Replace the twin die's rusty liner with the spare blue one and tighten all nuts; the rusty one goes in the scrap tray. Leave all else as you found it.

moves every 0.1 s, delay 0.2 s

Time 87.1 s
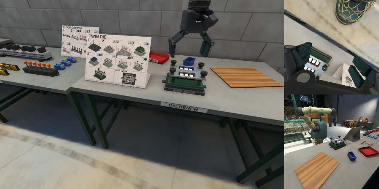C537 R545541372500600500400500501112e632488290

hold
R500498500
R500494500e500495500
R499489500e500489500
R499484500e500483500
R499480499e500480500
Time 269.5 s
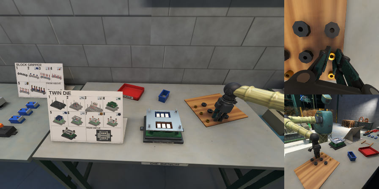C537 R627656390500600500495500400035e674568284

hold
hold
R499493500
R499485500
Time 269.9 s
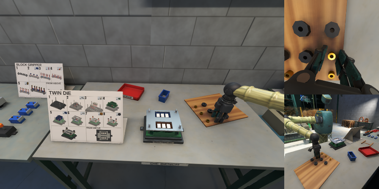C537 R627656390500600500495500400036e674568284

R495475499
R489468498
R477469495
R464473493500500500503e497493506
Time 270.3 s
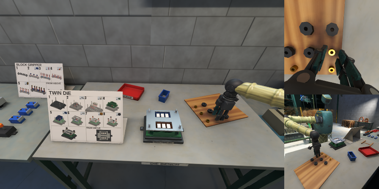C537 R625646389500600500494500400036e674565283

R454476491e494493512
R450477491500500500505e491490517
R449477491e490486518
R449476491499500500507e489486520
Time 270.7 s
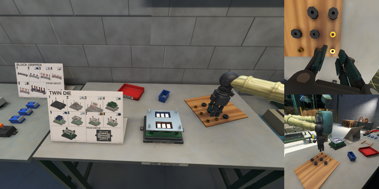C537 R605634386500600501494501400036e672561287

R449476490e488486521
R448477490e486486523
R448479490500500501500
R447482490500500501503
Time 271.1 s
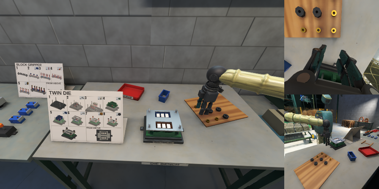C537 R586626383501600500494500400043e667555296

R446487490
R444491490e476486531
R444495490e474489532
R445499489500500500503e471490533
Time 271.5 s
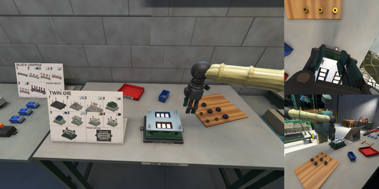C537 R559620378500600500494500400046e658548308

R446500489e470489532
R448500490e470489530
R458501492e475493524
R471502494
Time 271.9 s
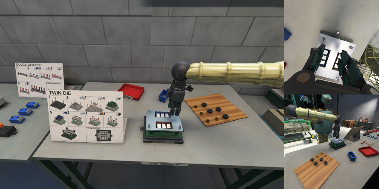C537 R539619375501600501494501400049e645543323

R485505497
R495506499
R499505500
R500503500
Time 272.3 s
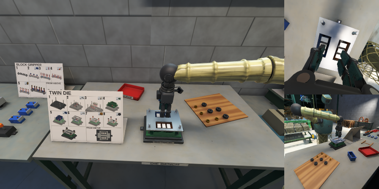C537 R531621373501600500494500400049e639542328

hold
hold
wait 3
R500507500
R501516499
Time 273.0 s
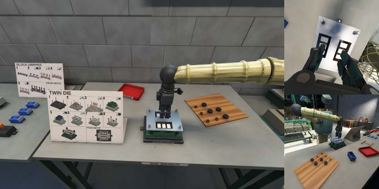C537 R531622373500600500494500400049e639542328

R501524499e501513504
R501528499e502515504
R501524499e502513503
R500515499e501508502
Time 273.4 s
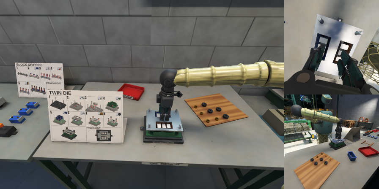C537 R532630373500600500494500400049e640547329

R499506500e500503501
R499502500
hold
R500499500500500501466
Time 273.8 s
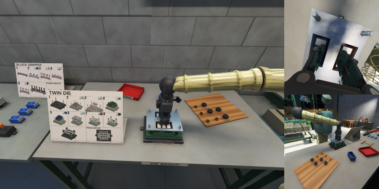C537 R532635373500600500494500400049e639548330

hold
hold
hold
hold
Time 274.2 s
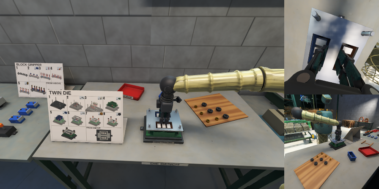C537 R532635373500600500494500400033e640549330

hold
R499494500
R499489500
R499481500
R499476499
R499476499
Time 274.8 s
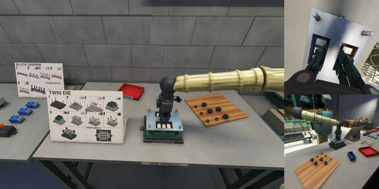C538 R532634373500600500494500400033e640547329

R499474500
R500472500e501492496
R503472498e503493494
R510473495
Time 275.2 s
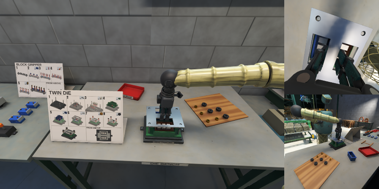C538 R532624373500600500494500400033e640543327

R520475492
R534483488e527502471
R545493484e535510463
R550499482e538516458
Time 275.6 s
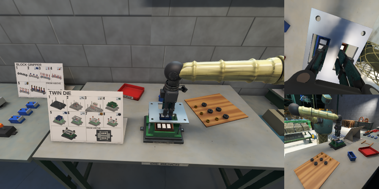C538 R541615370500600500495500400033e648541318

R550500481
R550500482500501499500
R549499482
R550500481
